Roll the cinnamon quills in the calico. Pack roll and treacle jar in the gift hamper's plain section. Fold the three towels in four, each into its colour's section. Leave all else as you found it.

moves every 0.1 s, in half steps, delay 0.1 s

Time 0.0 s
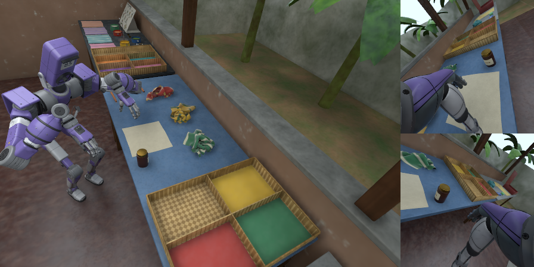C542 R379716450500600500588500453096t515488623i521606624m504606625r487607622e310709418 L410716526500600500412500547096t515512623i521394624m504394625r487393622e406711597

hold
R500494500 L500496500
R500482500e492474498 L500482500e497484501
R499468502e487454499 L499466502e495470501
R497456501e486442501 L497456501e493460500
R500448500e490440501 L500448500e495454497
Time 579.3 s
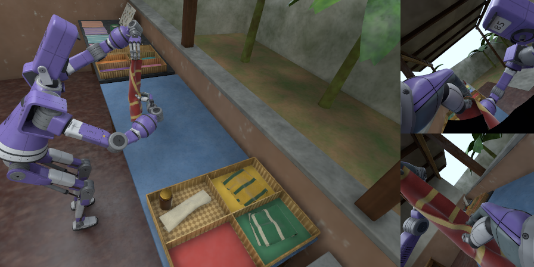C542 R420697550406500533533500594000t516542622i521558625m504557625r487554622e414706451 L418640558510583445485556582000t515457622i521443625m504445624r487449622e353652592

hold
hold
Rr500499500
hold
hold
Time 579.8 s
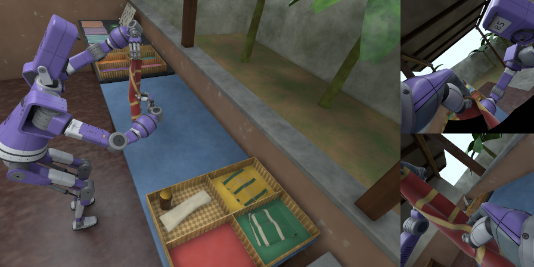C542 R420697550406500533533500594000t516542622i521558625m504557625r487553622e414706451 L418640558510583445485556582000t515457622i521443625m504445624r487449622e353652592

hold
hold
hold
Rt500507498i500493498m500497499r500501500
R499500502t499499500i500498499m500500499r500505500
R501500503t499490502i500505500m500506500r500510500
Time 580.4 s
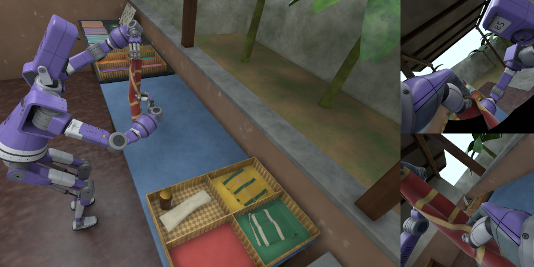C542 R420697550406500533533500594001t516542622i521558625m504557625r487553622e414706451 L418640558510583445485556582000t515457622i521443625m504445624r487449622e353652592

R501500505t499492502i500502500m500503500r500506500
R503500506t499487502i500508501m500508501r500509500
R503500506t500495501i500503501m500502501r500503500
R504500509t500492500i500507500m500507500r500507500
R503500511t500499500i500501500m500501500r500501500
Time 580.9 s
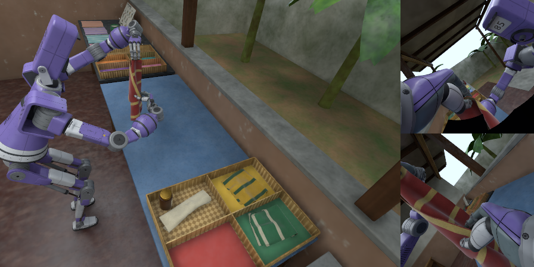C542 R421697551406500533533500594019t515530625i521564626m504564626r487564622e414706453 L418640558510583445485556582000t515457622i521443625m504445624r487449622e353652592

R505500512t500495500i500505500m500505500r500506500
R506500510t500499500i500501500m500501500r500501500
R502500508t500494500i500507500m500506500r500506500
R501500505t500492500i500508500m500508500r500507500
Rm500507500
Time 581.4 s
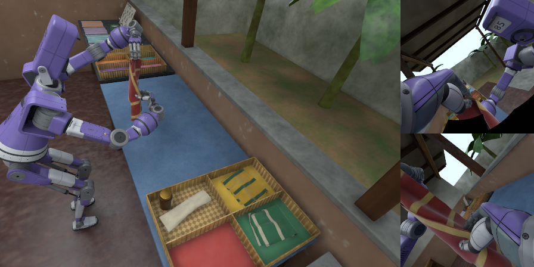C542 R422697554406500533533500594034t515523625i521572626m504572625r487572622e414705457 L418640558510583445485556582000t515457622i521443625m504445624r487449622e353652592

hold
hold
R500500500
hold
hold
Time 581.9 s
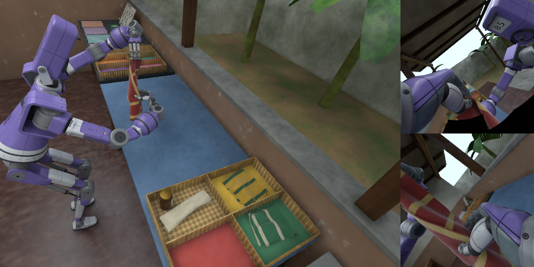C542 R422697554406500533533500594042t515518625i521576626m504575625r487576622e414705457 L418640558510583445485556582000t515457622i521443625m504445624r487449622e353652592

hold
hold
hold
hold
hold
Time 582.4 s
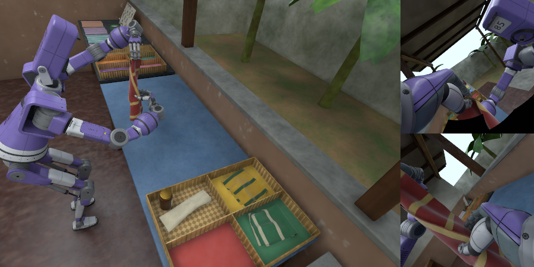C542 R422697554406500533533500594042t515518625i521576626m504575625r487576622e414705457 L418640558510583445485556582000t515457622i521443625m504445624r487449622e353652592

hold
hold
hold
hold
hold
hold
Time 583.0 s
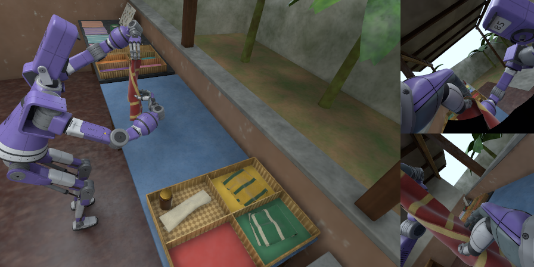C542 R422697554406500533533500594042t515518625i521576626m504575625r487576622e414705457 L418640558510583445485556582000t515457622i521443625m504445624r487449622e353652592

hold
hold
hold
hold
R505500496t500499500i500501500m500501500r501501500
R512500491500498500500m500502500r501502500
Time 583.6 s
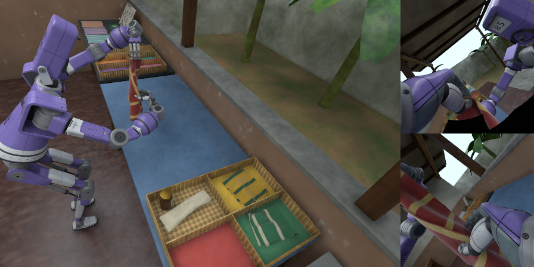C542 R422697554406500533533500594042t515518625i521576626m504575625r487576622e414705457 L418640558510583445485556582000t515457622i521443625m504445624r487449622e353652592

R523500484500496500500t500498500i500502500
R529500478500496500500r500502500
R533500471500496500500t500498500i500502500m500501500
R534500466500494500500t500498500m500502500r500502500
R532500465t500498500i500502500
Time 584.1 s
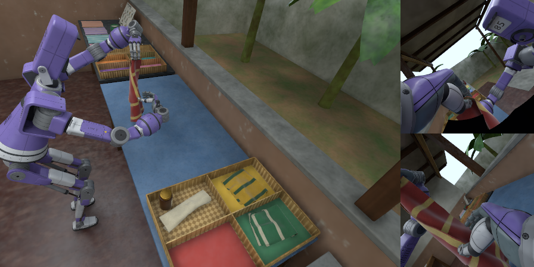C542 R429697548405500530530500595046t515516625i521578626m504578625r488578622e415702458 L418640558510583445485556582000t515457622i521443625m504445624r487449622e353652592

R526502467
R520508465500498500500
R514514464e504496481
R511524462
R508532458
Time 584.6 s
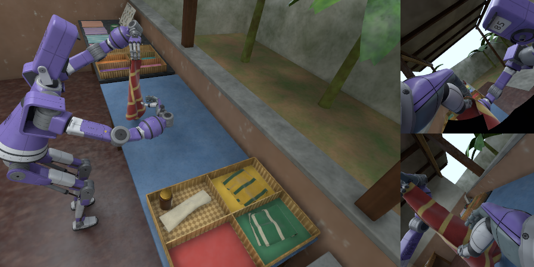C542 R435700538404500528528500596049t515515625i521579626m504579625r488579622e416700455 L418640558510583445485556582000t515457622i521443625m504445624r487449622e353652592

R505536459
R504534465
R503528471
R501518482
R501510491
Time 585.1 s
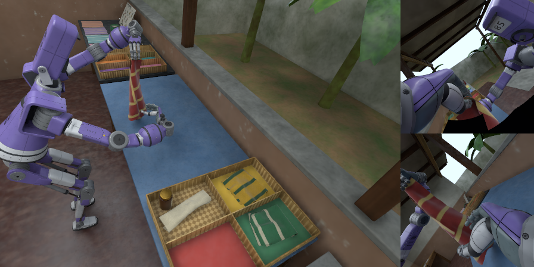C542 R436707530404500529529500596049t515515625i521579626m504579625r488579622e415703451 L418640558510583445485556582000t515457622i521443625m504445624r487449622e353652592

hold
hold
hold
hold
hold
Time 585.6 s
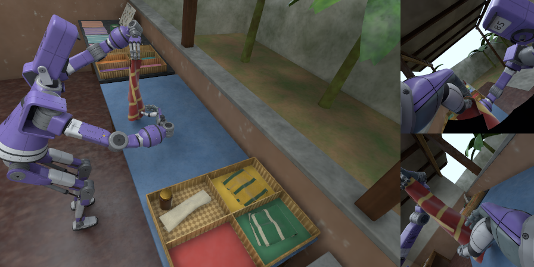C542 R436708529404500528528500596049t515515625i521579626m504579625r488579622e415704450 L418640558510583445485556582000t515457622i521443625m504445624r487449622e353652592

hold
hold
hold
hold
hold
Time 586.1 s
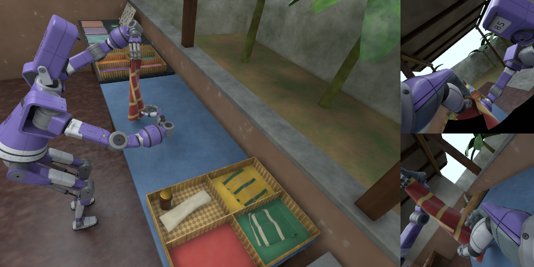C542 R436708529404500528528500596049t515515625i521579626m504579625r488579622e415704451 L418640558510583445485556582000t515457622i521443625m504445624r487449622e353652592

hold
hold
hold
hold
R488504497
R475510495
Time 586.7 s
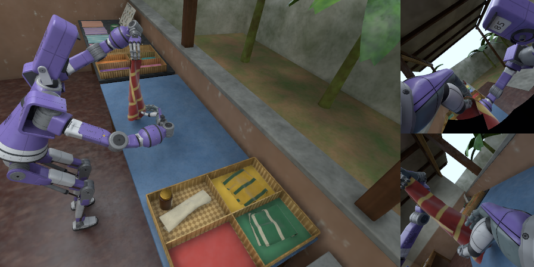C542 R436708529404500528528500596049t515515625i521579626m504579625r488579622e415704451 L418640558510583445485556582000t515457622i521443625m504445624r487449622e353652592

R461516491
R451520492
R450520494
R457514498e485518466
R468508507e491510481
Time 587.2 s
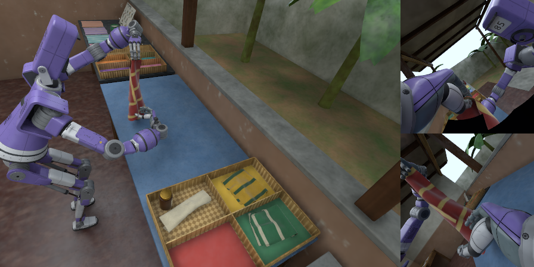C542 R426712527404500528528500596049t515515625i521579626m504579625r488579622e411711441 L418640558510583445485556582000t515457622i521443625m504445624r487449622e353652592

R477506512e495506493
R481504517
R484500519
R486500524
R487500527
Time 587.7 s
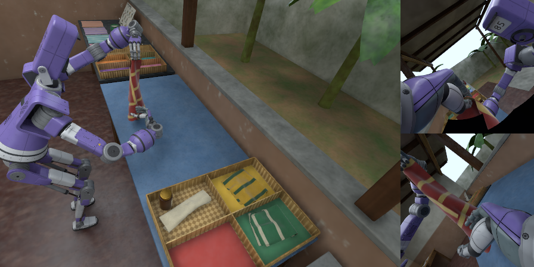C542 R419713531404500528528500596049t515515625i521579626m504579625r488579622e410713439 L418640558510583445485556582000t515457622i521443625m504445624r487449622e353652592

R485500530
R486500531
R485500530
R485500530
R486500529
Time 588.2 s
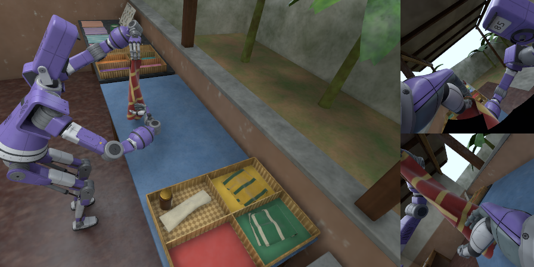C542 R415713539404500528528500596049t515515625i521579626m504579625r488579622e409714445 L418640558510583445485556582000t515457622i521443625m504445624r487449622e353652592

R489500523
R493500517
R493500512
hold
hold
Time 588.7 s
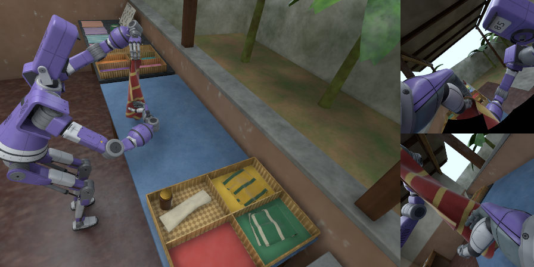C542 R413713544404500528528500596049t515515625i521579626m504579625r488579622e409715447 L418640558510583445485556582000t515457622i521443625m504445624r487449622e353652592

hold
hold
hold
R499496502t500502500i500499500m500499500r500497500
R495490504i500497500m500498500r500498500
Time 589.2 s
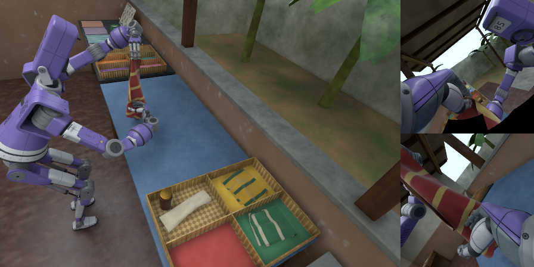C542 R412713544404500528528500596049t515515625i521579626m504579625r488579622e409715447 L418640558510583445485556582000t515457622i521443625m504445624r487449622e353652592

R493482505t501505499i500497499r500494500
R490478506t500502500i500497500m500498500r500498500
R490476506t500503500i500498500r500495500e506490494
R490476506t500507499i500496499m500497499e507490495
R491474504t500501500i500499500m500499500r500498500e506492494
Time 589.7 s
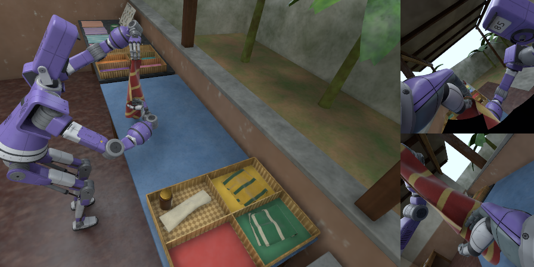C542 R410709546404500528528500596043t515518624i521576626m504577625r488575622e409714447 L418640558510583445485556582000t515457622i521443625m504445624r487449622e353652592

R494474503t500505500i500496500m500498500r500497500e505492496
R495472501t500499501i500499501r499500500
R493472500t500502500i500499500r500497500
R495472501t500507498i500496499m500497499r500497500
R495474501t500503500i500496500m500495500r500498500
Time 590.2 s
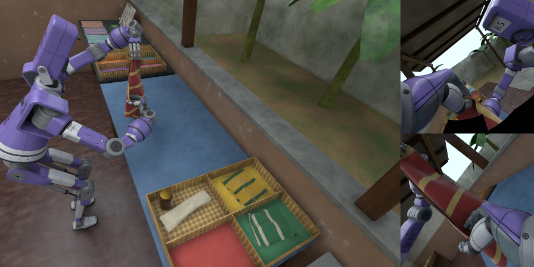C542 R408702546404500528528500596036t515522624i521572626m504574625r487571622e411711445 L418640558510583445485556582000t515457622i521443625m504445624r487449622e353652592

R496480500
R497486501t500497501i500501501m500501501r500499500
R500492500t500505499i500497499m500499499r500496500
Rt500500501i500499500m500498500r500500499
R500500500t500499500r500501500
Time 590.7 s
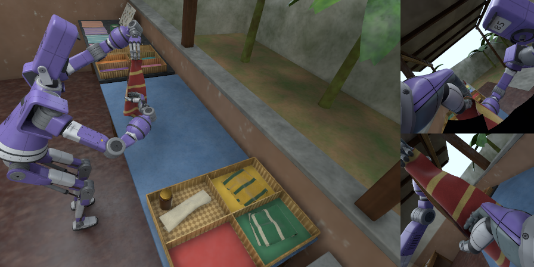C542 R408697546404500528528500596029t515526624i521569626m504571625r488568622e412710445 L418640558510583445485556582000t515457622i521443625m504445624r487449622e353652592

Rt500498500
Rt500499500
hold
hold
R502500497
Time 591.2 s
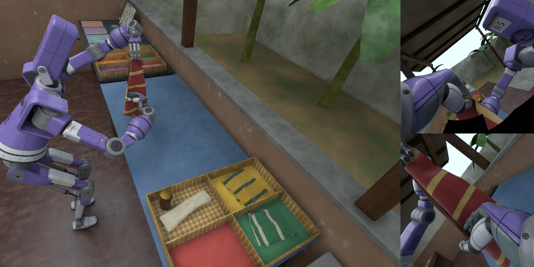C542 R408697546404500528528500596027t515525624i521568626m504568625r488569622e412710445 L418640558510583445485556582000t515457622i521443625m504445624r487449622e353652592

R506500494
R511500490
R514500487
R515500486
R516500484
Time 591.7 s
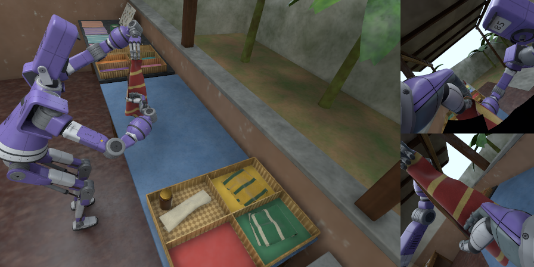C542 R409697544404500528528500596027t515525625i521568626m504568625r488569622e412710444 L418640558510583445485556582000t515457622i521443625m504445624r487449622e353652592

R516500484
R515500486
R511500490
R507500492
hold
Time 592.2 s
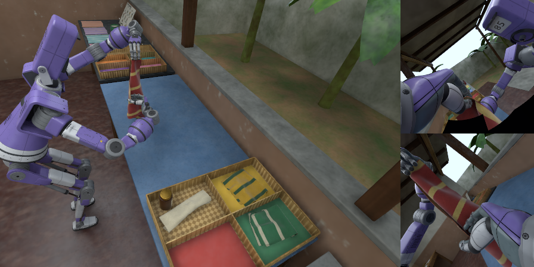C542 R413697541404500528528500596027t515525625i521568626m504568625r488569622e412709443 L418640558510583445485556582000t515457622i521443625m504445624r487449622e353652592

hold
hold
hold
hold
hold
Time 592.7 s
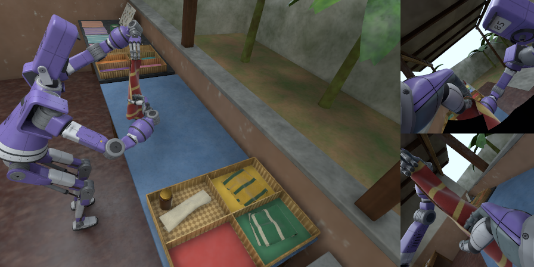C542 R414697540404500528528500596027t515525625i521568626m504568625r488569622e412709442 L418640558510583445485556582000t515457622i521443625m504445624r487449622e353652592

R500496500
R498490499
R496484500
R492480498
R490476497e506488490
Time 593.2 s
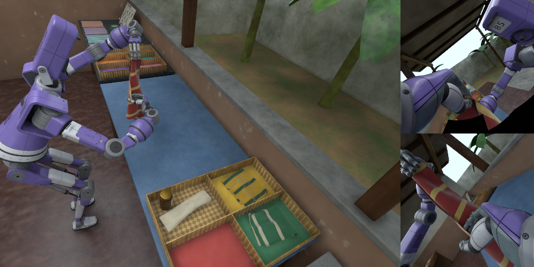C542 R413695540404500528528500596027t515525625i521568626m504568625r488569622e412708442 L418640558510583445485556582000t515457622i521443625m504445624r487449622e353652592

R490476497e506488490
R492480498e505492491
R491486499
R491498499
R492508498
